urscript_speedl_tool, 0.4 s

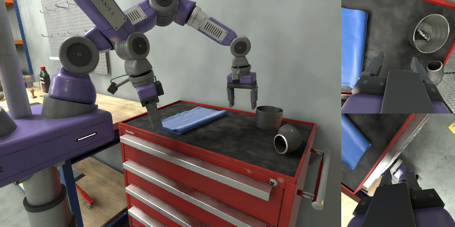R -51 221 595, 22 97 12, 22 7 -97, 40. L 277 232 791, 15 98 10, 77 -6 -63, 77. Camera 328, -1 32 95, 100 2 0

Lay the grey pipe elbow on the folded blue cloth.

speedl(in_tool([-0.102, 0.202, -0.068, -0.10, -0.12, 0.52]), a=5) # right
rq_move(146) # right
speedl(in_tool([-0.099, 0.212, -0.026, -0.05, 0.10, -0.06]), a=5) # left
rq_move(22) # left
